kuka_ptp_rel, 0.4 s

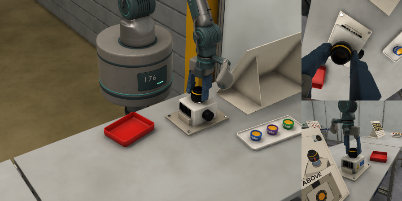R joints -3 30 118 -1 31 78, 509 17 114, 1 -1 -100, 96 28 1, 54. Torso joints 255. Base. Camera 1738 -910 1082, -73 42 -54, 50 86 -1

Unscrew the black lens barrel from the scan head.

PTP_REL {A1 -0.79, A2 -0.33, A3 0.57, A4 0.28, A5 -0.13, A6 -15.32}
GRIP(45.0)
